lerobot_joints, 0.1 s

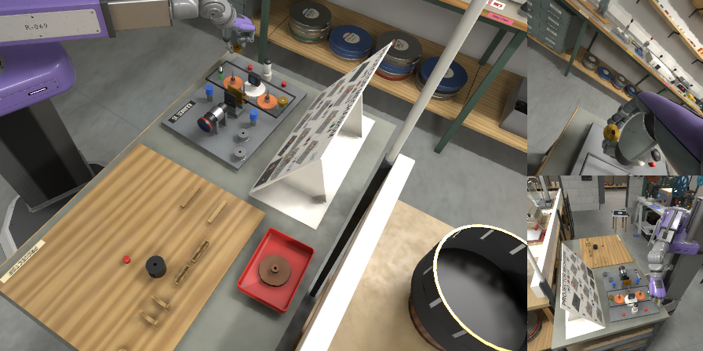R joints -70 89 116 22 -58 -39, 222 666 85, 1 0 -100, -20 98 0, 23, tips 15 26 122, 24 63 123, 6 66 122, -9 30 74, -18 31 66. Torso joints 662. Base. Camera 1033 111 842, -42 37 -83, 59 80 6
{"j1.pos": -69.6, "j2.pos": 88.6, "j3.pos": 115.7, "j4.pos": 21.9, "j5.pos": -57.8, "j6.pos": -38.8, "grip.pos": 25, "thumb_x.pos": 15.5, "thumb_y.pos": 26.4, "thumb_z.pos": 122.1, "index_x.pos": 24.1, "index_y.pos": 62.9, "index_z.pos": 122.9, "middle_x.pos": 6.3, "middle_y.pos": 66.3, "middle_z.pos": 121.8, "ring_x.pos": -8.7, "ring_y.pos": 30.2, "ring_z.pos": 73.6, "little_x.pos": -18.0, "little_y.pos": 31.4, "little_z.pos": 66.0, "t1.pos": 661.7, "forward.pos": 0.0, "left.pos": 0.0, "turn_left.pos": 0.0}

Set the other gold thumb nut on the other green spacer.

{"j1.pos": -66.7, "j2.pos": 89.8, "j3.pos": 112.5, "j4.pos": 28.2, "j5.pos": -64.7, "j6.pos": -52.3, "grip.pos": 8, "thumb_x.pos": 16.4, "thumb_y.pos": 33.6, "thumb_z.pos": 120.1, "index_x.pos": 23.1, "index_y.pos": 58.9, "index_z.pos": 121.9, "middle_x.pos": 6.3, "middle_y.pos": 66.3, "middle_z.pos": 121.8, "ring_x.pos": -8.6, "ring_y.pos": 29.6, "ring_z.pos": 70.0, "little_x.pos": -17.0, "little_y.pos": 31.3, "little_z.pos": 63.9, "t1.pos": 661.6, "forward.pos": 0.0, "left.pos": 0.1, "turn_left.pos": 0.0}
